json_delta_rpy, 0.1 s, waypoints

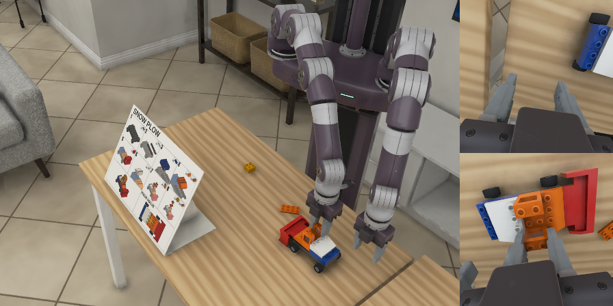R 447 151 91, 0 0 -100, -30 -95 0, 31. L 459 301 91, -1 0 -100, -30 -95 0, 56. Base. Camera 1410 420 1159, -66 -40 -63, -53 85 1

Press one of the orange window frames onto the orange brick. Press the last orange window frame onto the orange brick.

{"right": {"position": {"x": -0.2, "y": -0.8, "z": -2.0}, "rotation": {"roll": -0.4, "pitch": 0.1, "yaw": -0.8}, "grip": 0.20}, "left": {"position": {"x": 1.0, "y": 0.8, "z": 0.0}, "rotation": {"roll": 0.0, "pitch": -0.6, "yaw": 0.0}}, "base": {"forward": 0.1, "left": -1.0, "turn_left": 0.0}}
